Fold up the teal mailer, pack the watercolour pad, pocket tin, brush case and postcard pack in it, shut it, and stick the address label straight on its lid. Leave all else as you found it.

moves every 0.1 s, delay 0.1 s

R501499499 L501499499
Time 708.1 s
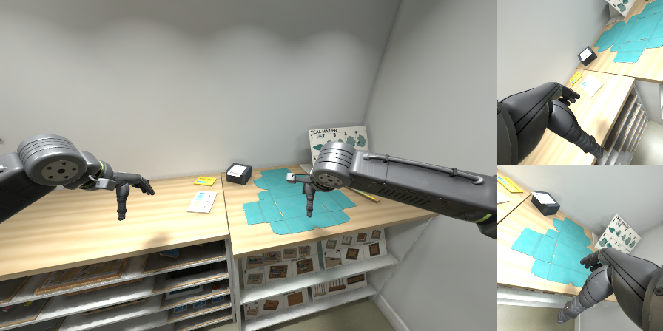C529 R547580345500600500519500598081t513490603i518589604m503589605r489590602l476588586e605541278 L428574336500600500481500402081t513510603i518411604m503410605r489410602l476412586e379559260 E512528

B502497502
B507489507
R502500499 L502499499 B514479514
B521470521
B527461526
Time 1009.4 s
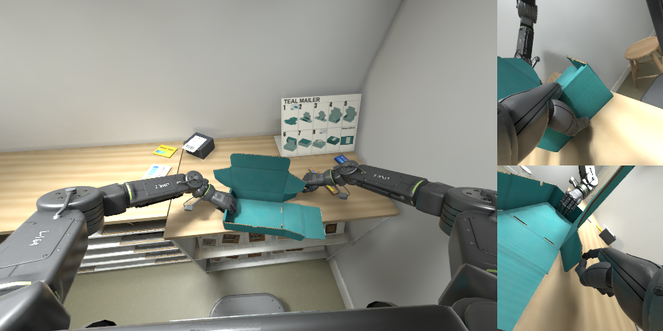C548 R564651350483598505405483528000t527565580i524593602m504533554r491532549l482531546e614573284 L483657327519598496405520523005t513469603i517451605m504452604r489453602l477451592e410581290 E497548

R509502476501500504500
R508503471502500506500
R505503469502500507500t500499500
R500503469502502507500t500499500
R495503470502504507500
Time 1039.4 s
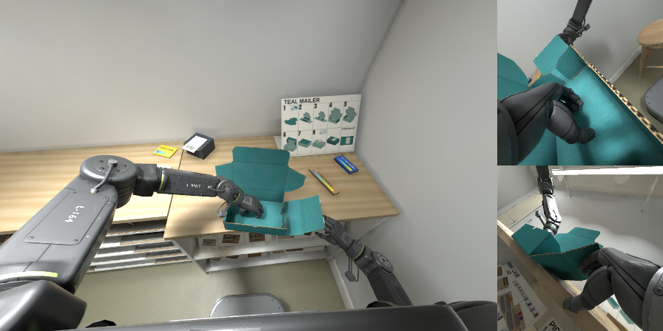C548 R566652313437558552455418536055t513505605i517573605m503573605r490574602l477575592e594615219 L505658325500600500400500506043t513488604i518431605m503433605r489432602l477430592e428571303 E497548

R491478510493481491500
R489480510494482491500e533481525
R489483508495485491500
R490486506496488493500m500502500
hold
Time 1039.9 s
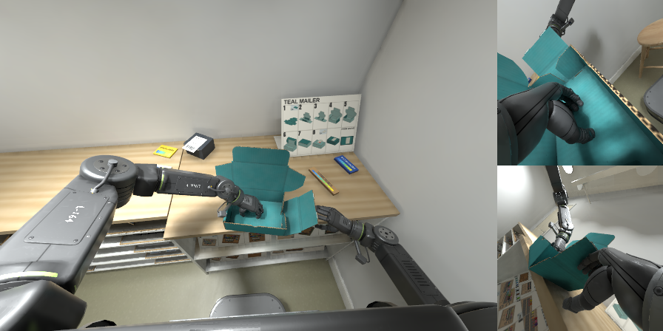C548 R563645316435568533439427530055t513505605i517573605m503573604r490574602l477575592e606608228 L505658325500600500400500506043t513488604i518431605m504433605r489432602l477430592e428571303 E497548

R496495501499496498500m500502501 L497505498
hold
hold
hold
R495496502499497498500
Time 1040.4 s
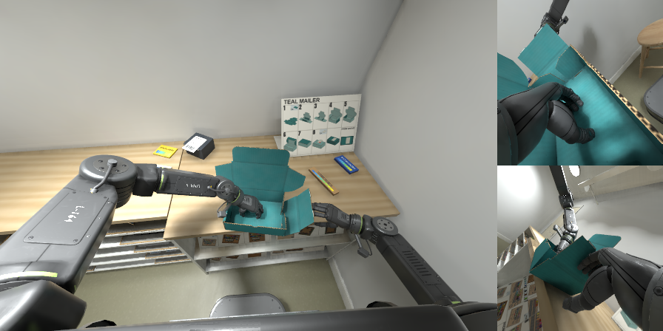C548 R562644316435570529435429528056t513505605i517573605m503573605r490574602l477575592e608607229 L505658325500600500400500506043t513488604i517431605m503433605r489432602l477430592e427571303 E497548

R492494504498494496500
R489492506498491495500
R489492506498490494500
R488491506498490494500
R489491505498490494500
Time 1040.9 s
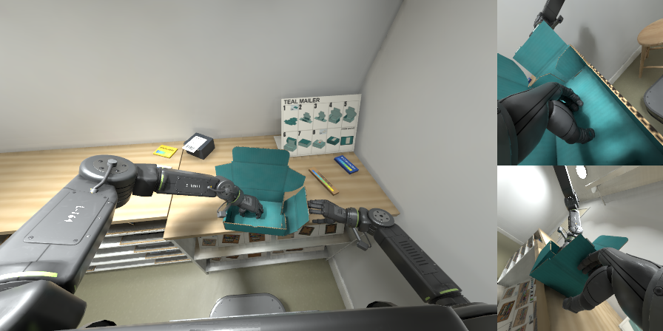C548 R559641318437575520428434523056t513505605i517573605m503574605r490574602l477575592e610605236 L505658325500600500400500506043t512488604i517431605m503433605r489432602l477430592e427571303 E497548

R491493503
R495496502
hold
hold
hold
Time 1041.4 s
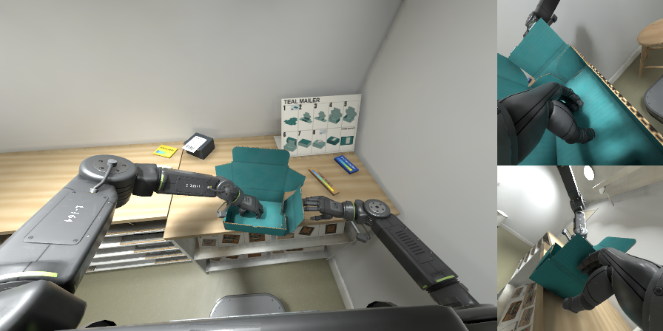C548 R557640318439577515425437519056t513505605i517573605m503574605r490574602l477575592e611604239 L505658325500600500400500506043t512488604i517431605m503433605r489432602l477430592e427571303 E497548

R495498500500498498500
R492496501500496497500
R486493503499494496500
R482492505499493495500
R478491505499492495500
R477492505499493495500
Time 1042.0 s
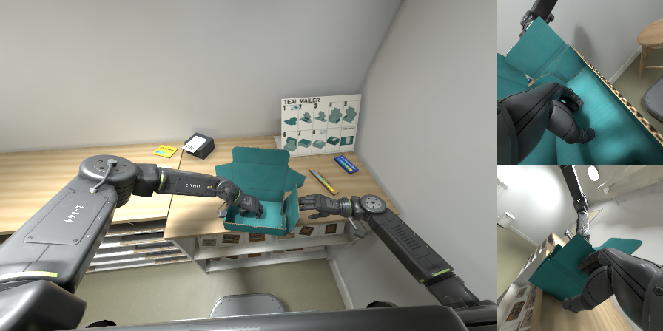C548 R553638319441580511421440514056t513505605i517573605m503574605r490574602l477575592e612603244 L505658325500600500400500506043t512488604i517431605m503433605r489432602l477430592e427571303 E497548

R476493505500494496500
R477495504500495496500
R476497504500495497500
R476499503500496497500
R476503504500497497500m500501500e493504515
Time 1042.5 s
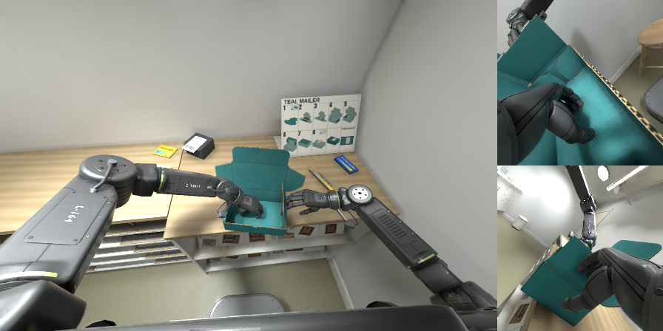C548 R543636321445584505417445507054t513505605i517570605m503572605r490574602l477575592e609604251 L505658325500600500400500506043t512488604i517431605m503433605r489432602l477430592e427571303 E497548

R476507504500497496500i500504500
R478511503500497496500m500502500
R481515502499497494500i501504500
R485518501499498492500i500501500m500503500
R489520500499499490500i500499500m500503500
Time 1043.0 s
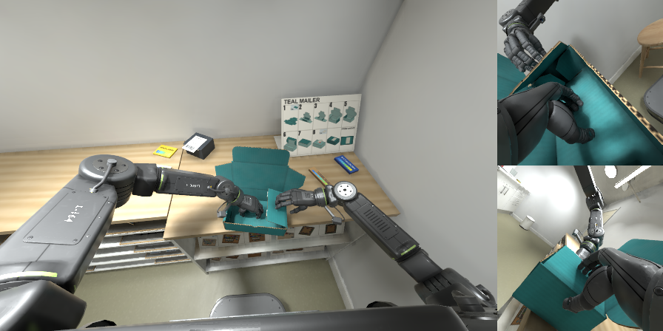C548 R535641323451587502413451504056t513505605i518575606m503573605r490574602l477575592e606606256 L505657325500600500400500506043t512488604i517431605m503433605r489432602l477430592e427571303 E497548

R492520498500499486500
R494520496500499484500
R495517497500499486500m500500501
R496515497500499490500m500499501
Ri501498500
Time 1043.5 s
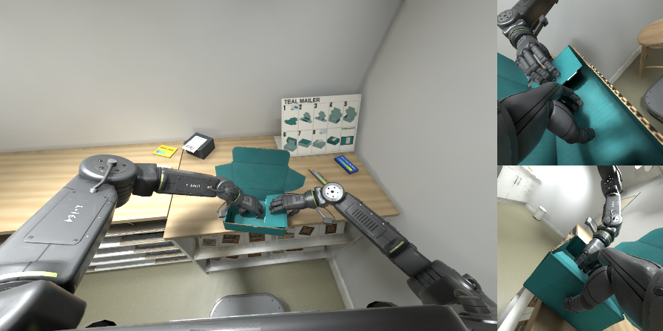C548 R534648322467594501406467503058t513505605i517575605m503576605r490574602l477575592e605606259 L505657325500600500400500506043t512488604i517431605m503433605r489432602l477430592e428571303 E497548

R499505499500500497500m500498500
R499502500i500497500
hold
Ri500498500m500499500
hold
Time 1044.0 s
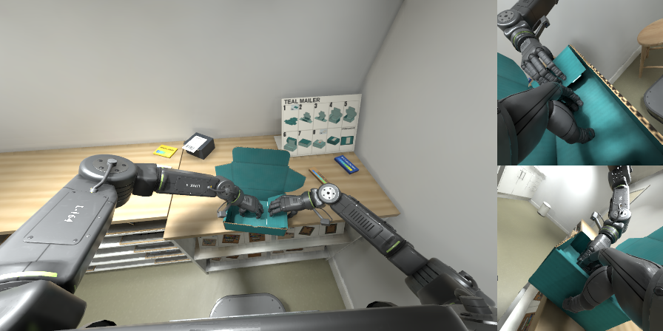C548 R533650322469595501405469503056t513505605i518573605m503574605r490574602l477575592e605606260 L505657325500600500400500506043t512488604i517431605m503433605r489432602l477430592e428571303 E497548

hold
R500502500t500504500i500499500m500495500r500495500l500495500
R501503499500499499500
R502505499m500500499r500495500
R502505499t499500500i500499500m500499500r500496500l500497500
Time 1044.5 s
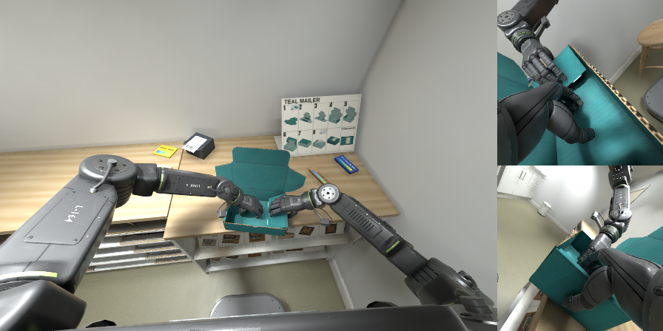C548 R534650322469595501405469503052t513508605i518573605m503572605r490569602l477570592e605606260 L505657325500600500400500506043t512488604i517431605m503433605r489432602l477430592e428571303 E497548

R502506499500499499500t500507500i500495500m500498500
R502506499500499498500r500499500
Ri500495500m500497500r500499500l500498500
Rt500506499i500494500m500496500r500499500l500497500
Ri500493500m500495500l500496500
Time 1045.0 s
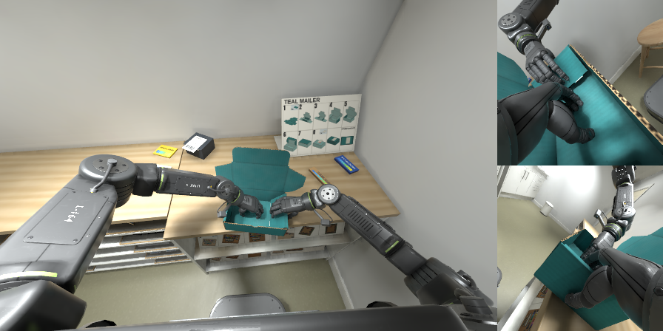C548 R535652322471596501404471502043t513513605i518569605m503569605r490567602l477566592e605606260 L505657325500600500400500506043t512488604i517431605m503433605r489432602l477430592e428571303 E497548

Rt500506499
Rt500508499i500493499m500496499r500499500l500497500
Rt501510499i500493499m500496499
Rt501511498m500496499r500498500l500498500
Rt501510499m500497500
